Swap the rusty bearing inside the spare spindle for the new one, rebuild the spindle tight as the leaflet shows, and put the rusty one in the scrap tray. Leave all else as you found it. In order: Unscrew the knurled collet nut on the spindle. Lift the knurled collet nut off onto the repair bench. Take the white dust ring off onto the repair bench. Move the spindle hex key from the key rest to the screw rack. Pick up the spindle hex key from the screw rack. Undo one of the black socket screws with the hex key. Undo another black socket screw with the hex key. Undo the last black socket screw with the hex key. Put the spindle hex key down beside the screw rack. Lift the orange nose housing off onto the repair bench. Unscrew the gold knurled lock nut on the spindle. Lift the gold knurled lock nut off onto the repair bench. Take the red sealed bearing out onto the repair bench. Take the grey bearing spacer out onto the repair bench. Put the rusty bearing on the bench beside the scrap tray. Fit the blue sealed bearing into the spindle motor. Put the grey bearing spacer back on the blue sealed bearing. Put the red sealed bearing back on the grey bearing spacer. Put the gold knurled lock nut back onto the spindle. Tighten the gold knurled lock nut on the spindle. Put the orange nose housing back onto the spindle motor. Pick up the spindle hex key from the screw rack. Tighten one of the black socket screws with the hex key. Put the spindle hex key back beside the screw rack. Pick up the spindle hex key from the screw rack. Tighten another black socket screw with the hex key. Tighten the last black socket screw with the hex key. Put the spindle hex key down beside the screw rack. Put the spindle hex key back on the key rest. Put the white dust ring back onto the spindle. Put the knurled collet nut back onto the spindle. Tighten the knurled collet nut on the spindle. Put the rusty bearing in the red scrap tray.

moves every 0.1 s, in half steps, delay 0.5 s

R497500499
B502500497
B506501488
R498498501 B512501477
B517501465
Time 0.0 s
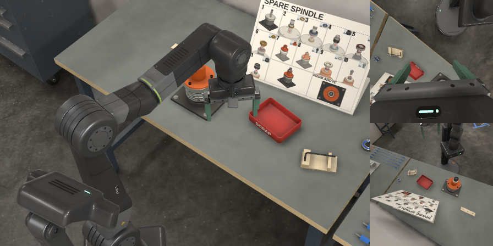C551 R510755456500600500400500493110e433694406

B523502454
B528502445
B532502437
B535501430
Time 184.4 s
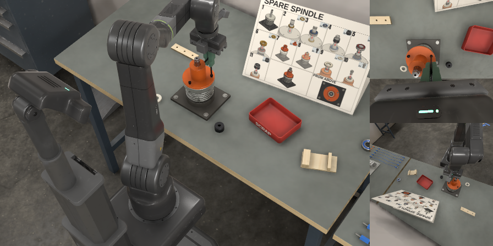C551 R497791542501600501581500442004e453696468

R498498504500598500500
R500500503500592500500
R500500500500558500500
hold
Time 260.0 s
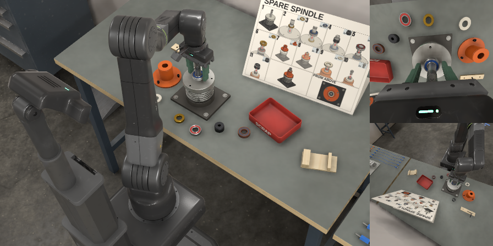C551 R487807544500600500423500564054e453697474

R503448519
R508482538
R512520558
R515552574
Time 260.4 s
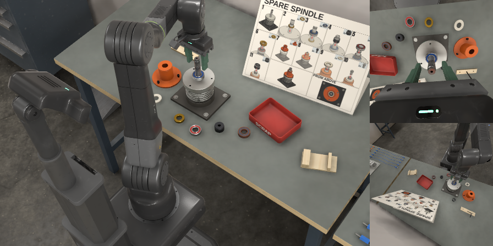C551 R487791544500600501423500564054e451696468

R515576576
R514590572
R510598562
R510604552
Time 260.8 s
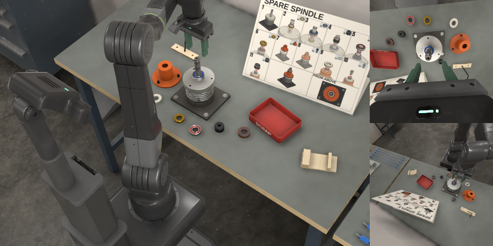C551 R487782549500600501423500564054e451696468

R507602539
R505594525
R503578513
R501558504
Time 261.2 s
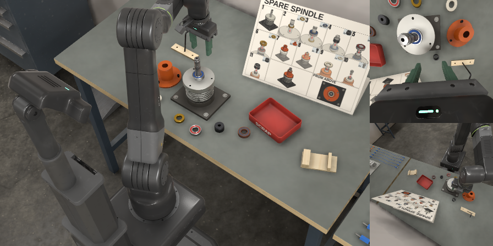C551 R491799566500600500423500564054e455702487

R500534500
R500512497
hold
hold
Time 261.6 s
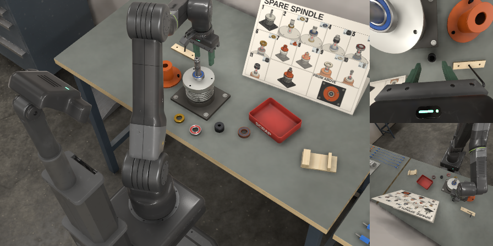C551 R492818574500600500423500564054e459710503

hold
R500520497500502500496
R500538497
R502542499
